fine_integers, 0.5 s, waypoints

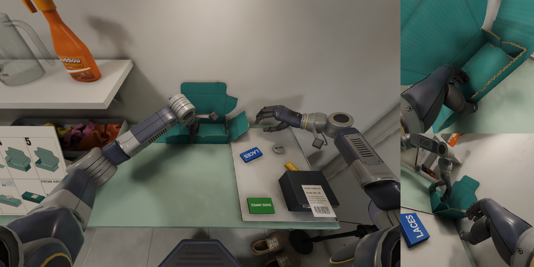R 566 -258 95, 30 54 -79, 38 69 62, 37, tips 15 21 124, 21 73 125, 4 73 125, -12 74 121, -27 76 109. L 572 26 25, -13 2 -99, -97 18 14, 63, tips 15 -6 124, 21 -84 126, 4 -84 125, -12 -84 122, -27 -87 109. Base. Head 0 49. Camera 111 -1 562, 66 0 -75, 0 -100 0
56561,-25834,9479,7130,27276,9441,3723,1466,2081,12442,2109,7288,12498,417,7321,12504,-1242,7419,12124,-2702,7556,10897,57249,2623,2544,19479,-23442,-1554,6286,1482,-605,12395,2120,-8385,12559,392,-8395,12538,-1225,-8392,12194,-2748,-8666,10921,0,0,0,-6,8508

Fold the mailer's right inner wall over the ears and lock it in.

57564,-20834,7479,6021,27474,10180,3725,1478,2052,12445,2106,7306,12501,418,7326,12500,-1244,7406,12125,-2714,7660,10883,57049,2623,1544,19481,-23466,-1598,4650,1391,-1226,12456,2058,-8434,12552,396,-8417,12541,-1221,-8414,12195,-2740,-8681,10912,-6,1,0,0,8508
